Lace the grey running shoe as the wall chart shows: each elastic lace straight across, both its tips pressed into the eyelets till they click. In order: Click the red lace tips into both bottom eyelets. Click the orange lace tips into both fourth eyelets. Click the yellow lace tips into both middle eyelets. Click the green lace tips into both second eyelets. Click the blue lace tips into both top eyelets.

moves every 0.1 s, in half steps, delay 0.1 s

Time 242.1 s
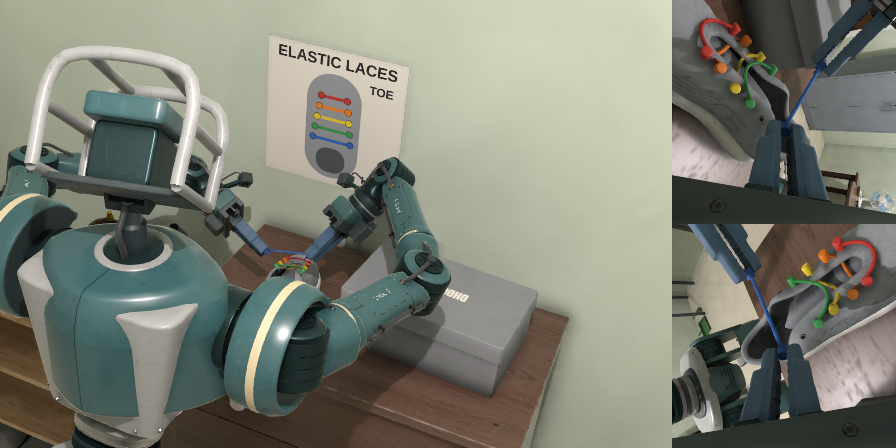C533 R503743598432570477548566557008e545709537 L481746605572544447508418443007e377705599

hold
hold
hold
R502502501 L500502500
R502504501 L500504500
R502510501 L498510501
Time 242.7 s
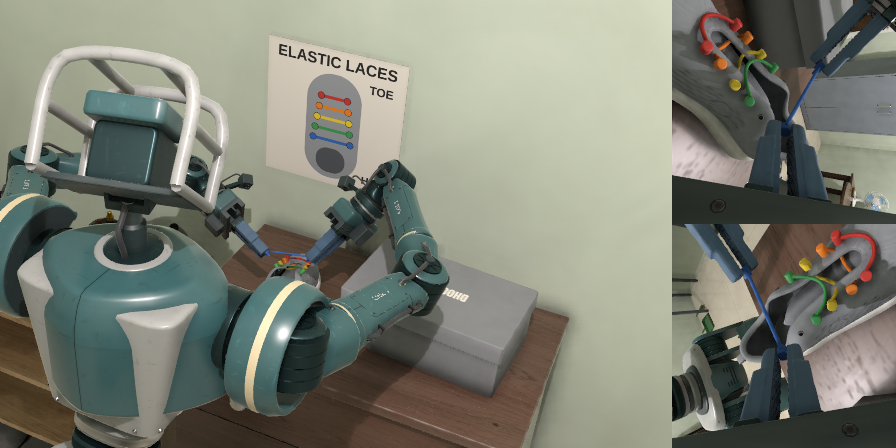C533 R503744598432569475548567557008e545709537 L481746605572544446508417444007e377705599

R500516500500502500500 L497516503
R500522500 L497520503
R500526500 L500522500498502499500
R498522499 L502520499
R496518499 L505516497
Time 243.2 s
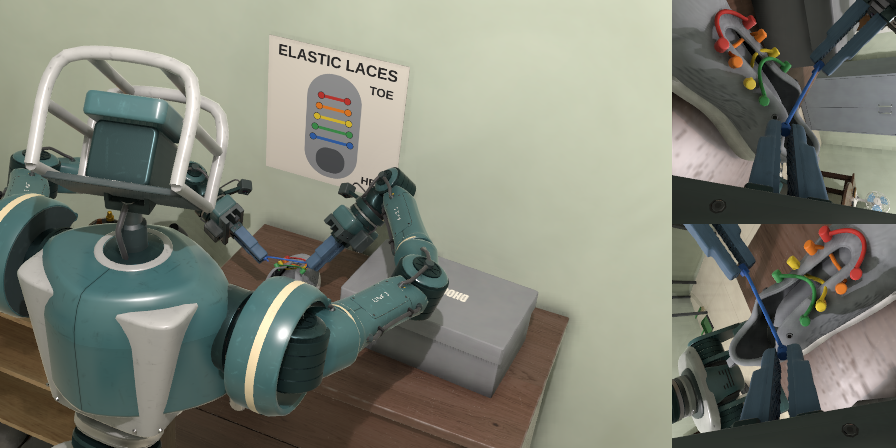C533 R503749598432569476549567556008e545711537 L481751606572543446508417445007e378708599

R496512499 L505510497
R496508499 L505506497
R496504501 L503502497
L503502497
R498500499
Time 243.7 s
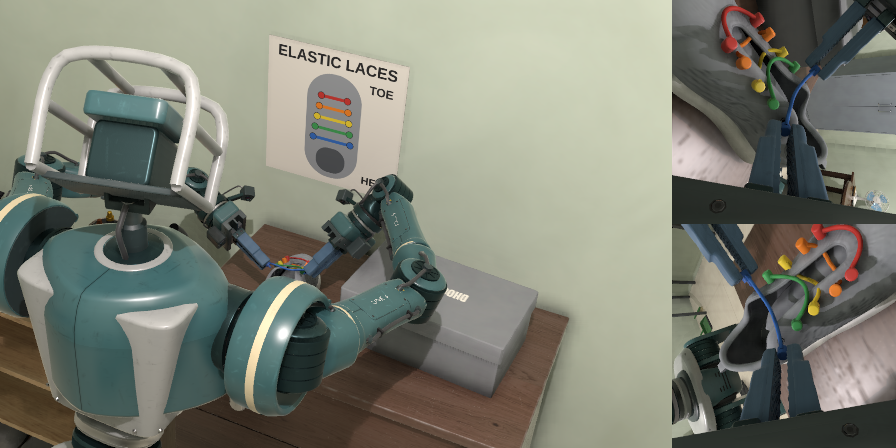C533 R502751598432569476549567556008e544712537 L482752605572543445508417445007e379709599

hold
hold
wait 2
R498502499
R496502499 L502502499
R494502498 L505502497
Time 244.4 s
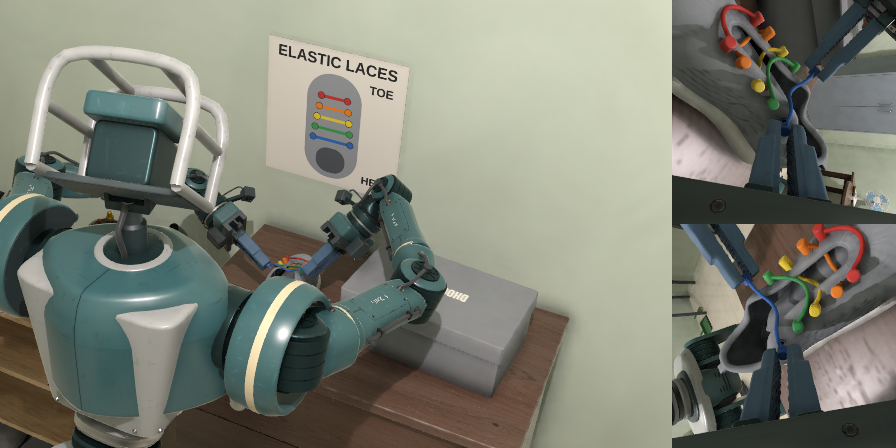C533 R502751598432569476548567556008e545713537 L482753605572543446508417445007e379709599

R494504498 L505504495
R494504498 L507504496
R494504500 L507504496
L510506494
L510506492
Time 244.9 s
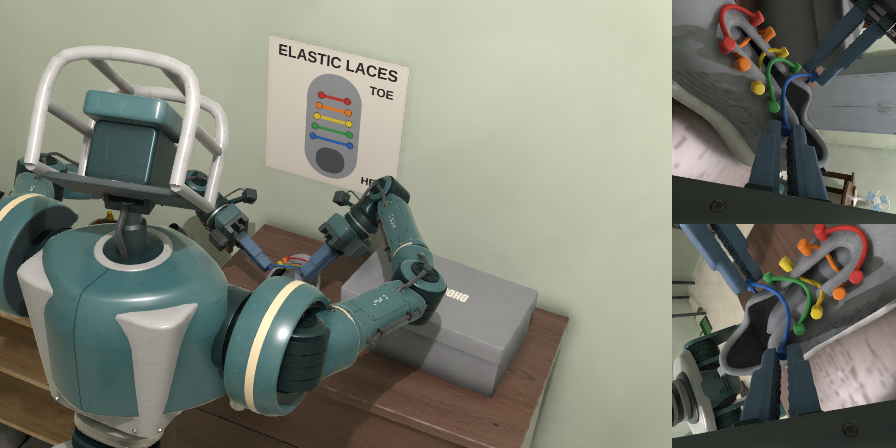C533 R501752598432569476549567556008e545713536 L483753604572543446508417445007e380710599

L510506492
L508504494
L508504494
R498502499500500500500
hold
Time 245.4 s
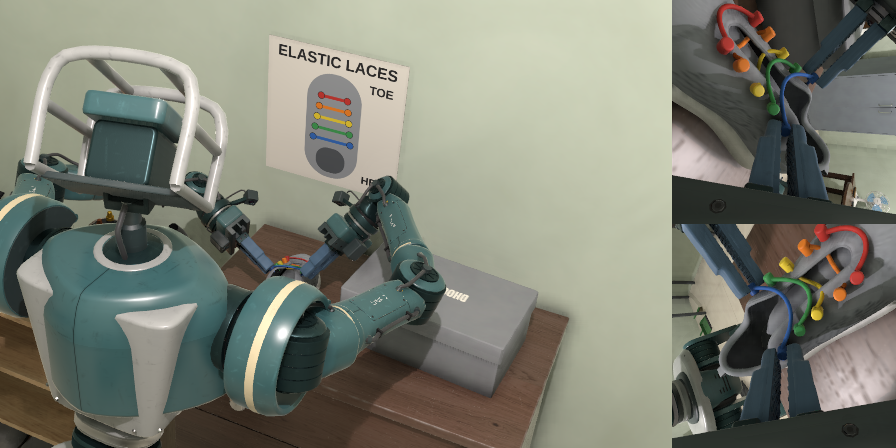C533 R501752598432569476549567556008e545713536 L484754604572543446508417445007e380710599

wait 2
R496502501
R496504501
R494506500 L505504497
R492506500 L503504497
R490508499
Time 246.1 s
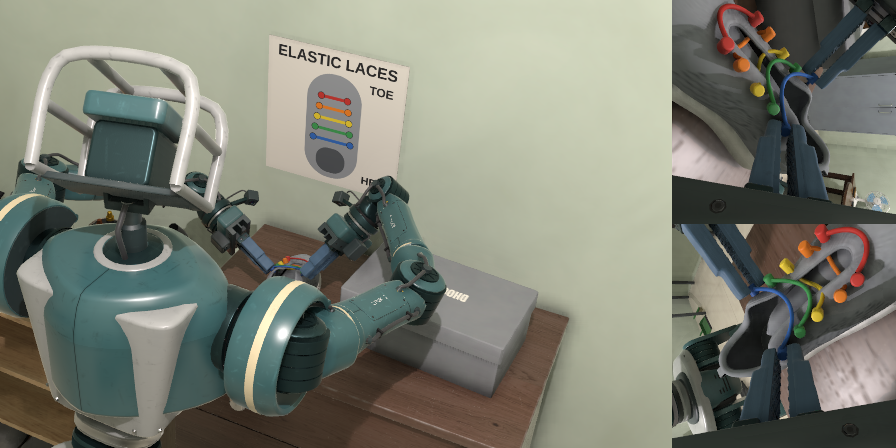C533 R501752598432570476549567556008e545713536 L484754603572543446508417445007e380710599

R490508499 L502502499
R492506500
R492506500
hold
hold
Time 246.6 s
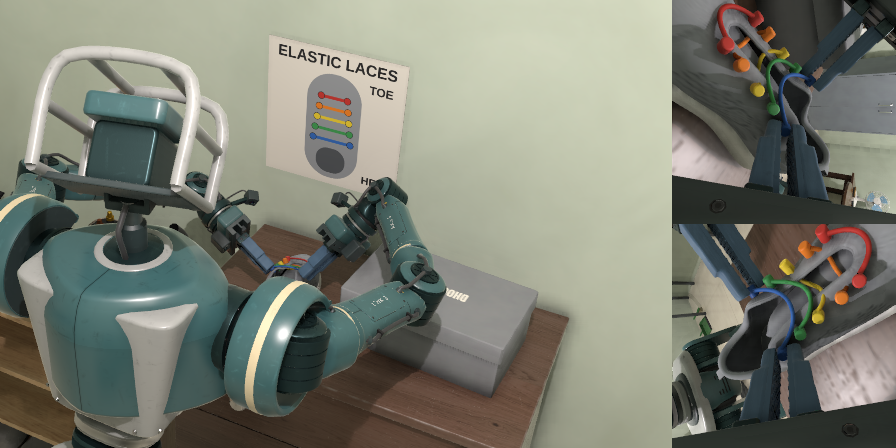C533 R500753598432570476549567556008e544713536 L484754603572543446508417445007e380710599

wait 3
R496504499 L501502498
R498502499
R498500499 L498500499
R500498500
R502498501 L498500501
hold
hold
R502498501500500500505 L499500502502500501505
hold
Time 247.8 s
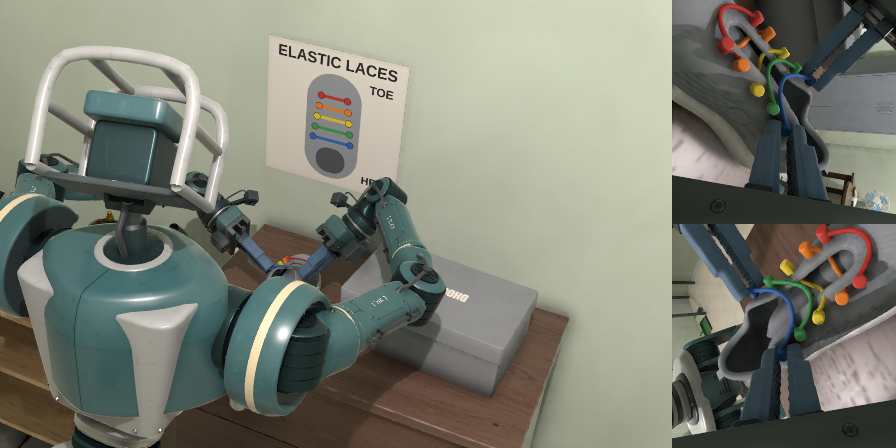C533 R500753598432569476549567556012e544713536 L484754603572543446508417444008e380710599

hold
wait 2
R502500501 L498500499
R502498501 L498498501
R506492502 L495494505
R512484503 L490486508
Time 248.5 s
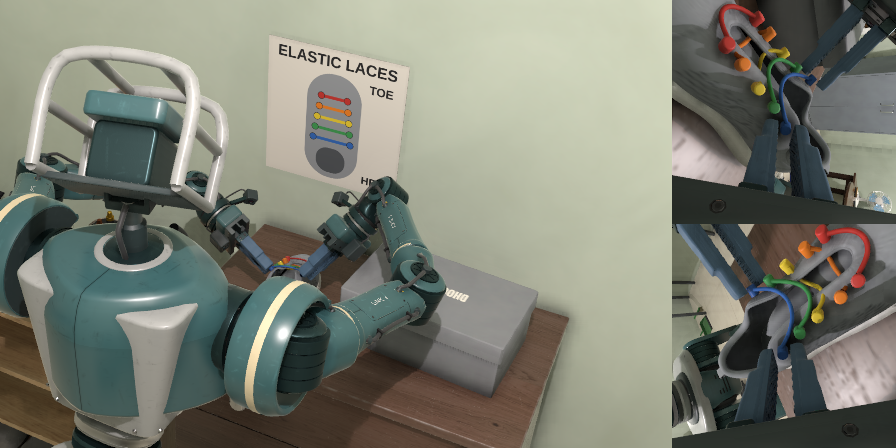C533 R501752598432569476549567556013e545713537 L483753604572543446508417444012e380710599

R515472504 L482476512500498500500
R517460505501502498540 L479468515500498500540
R525450507505504497540 L472460521504496501540
R536440512509508496540 L463454530507492504540e464458497
R546436514514510495540 L453452535511488505540
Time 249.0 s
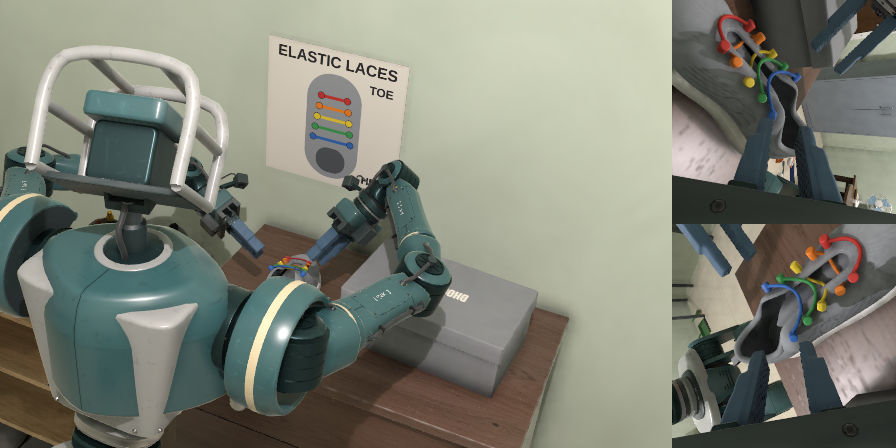C533 R507741600433571481552564557036e547707536 L476744609573546450511419442030e373703598

R551432518516512494540 L448452540515486506540
R549434517516514494535 L448454538514484508540
R545440516514512493500 L453456535513486507532
R534454513512510495500 L464468526509490505500
R520472510507506498500 L479480517506494502500
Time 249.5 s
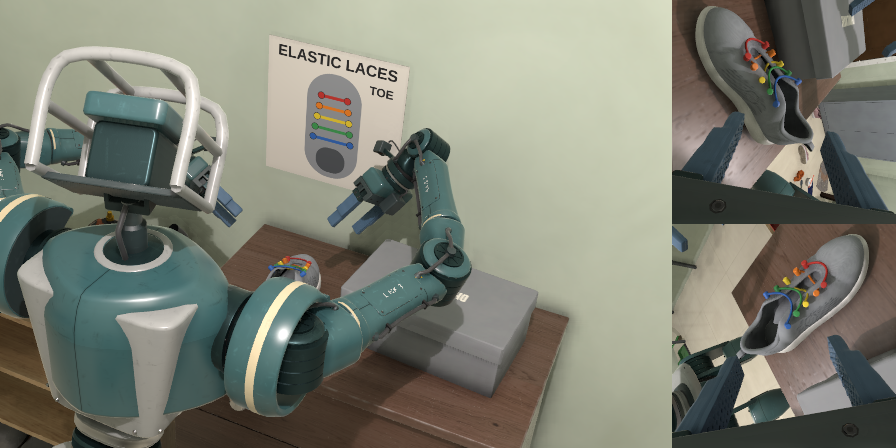C533 R519725604435576498561553558080e553698532 L464733618576555465523427435075e361694594

R509488505 L490490508
L497496503
hold
hold
hold
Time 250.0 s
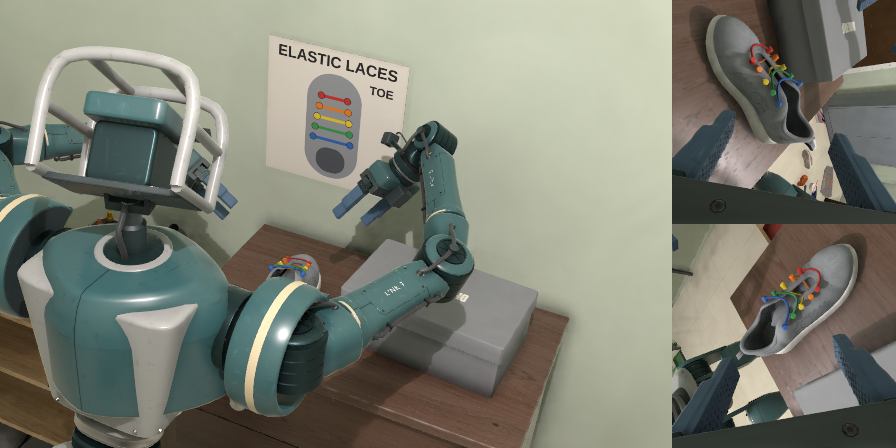C533 R520723604436576499562553558080e553697532 L463731619576555466524428435080e360694594

hold
hold
hold
hold
hold
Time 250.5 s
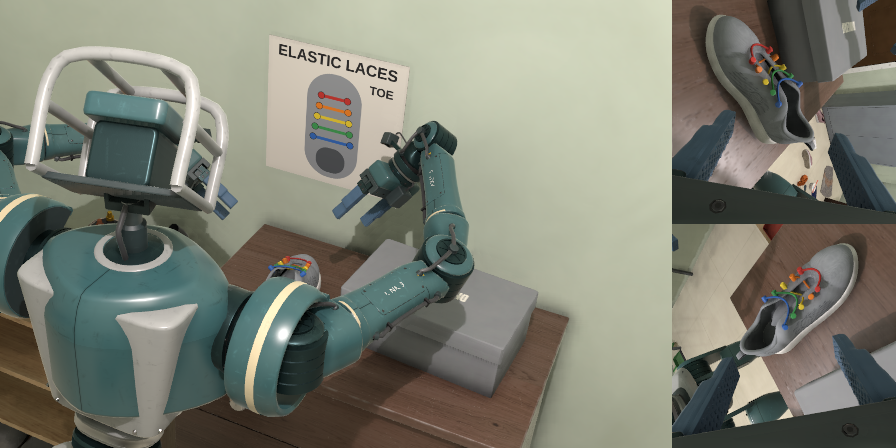C533 R520723604436576499562553558080e553697532 L463731619576555466524428435080e360694594

done
